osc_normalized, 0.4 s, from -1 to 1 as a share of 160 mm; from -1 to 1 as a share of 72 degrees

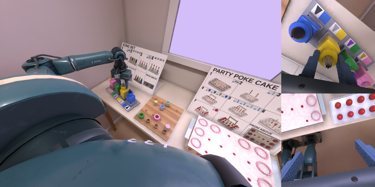R 300 -361 293, 0 0 -100, 0 -100 0, 110. L 390 425 122, 0 1 -100, -36 93 1, 36. Base. Head 38 46. Camera 92 49 534, 55 43 -72, 62 -79 0

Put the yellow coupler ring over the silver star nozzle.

[0.000, 0.000, 0.000, 0.000, 0.000, 0.000, -1.00, -0.002, 0.002, -0.002, -0.001, -0.003, -0.552, 0.43, 0.000, 0.000, 0.000, 0.000, 0.000]
